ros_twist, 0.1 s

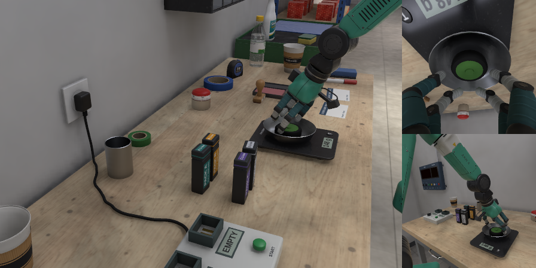R 274 -389 63, 21 -38 -90, 88 48 0, 81, tips 18 -50 146, 18 47 147, -18 20 144, -18 -20 144. Camera 851 391 484, -35 -82 -44, -92 38 1

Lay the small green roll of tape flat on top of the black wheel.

twist: {linear: {x: 0.149, y: -0.047, z: 0.137}, angular: {x: -0.03, y: -0.03, z: 0.26}}
gripper: {position: 0.080}
thumb: {thumb_x: 0.000, thumb_y: 0.011, thumb_z: 0.002}
index: {index_x: 0.000, index_y: 0.000, index_z: 0.000}
middle: {middle_x: 0.000, middle_y: 0.000, middle_z: 0.000}
ring: {ring_x: 0.000, ring_y: 0.000, ring_z: 0.000}
